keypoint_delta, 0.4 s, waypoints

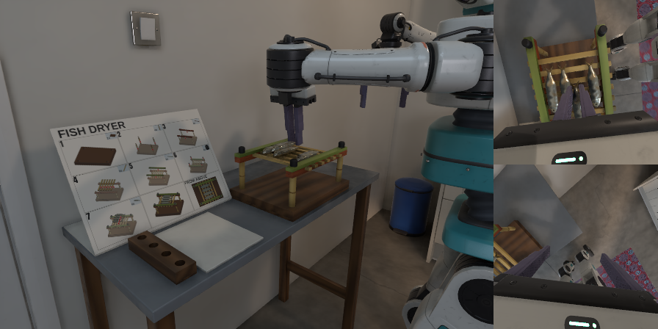R 472 149 1134, 0 100 0, 100 0 3, 128. L 147 233 958, 12 99 12, 72 0 -69, 17. Base. Camera 412, 0 31 95, 100 0 0

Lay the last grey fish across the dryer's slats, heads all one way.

R500500500 L537513528496500505502499498 B500500500
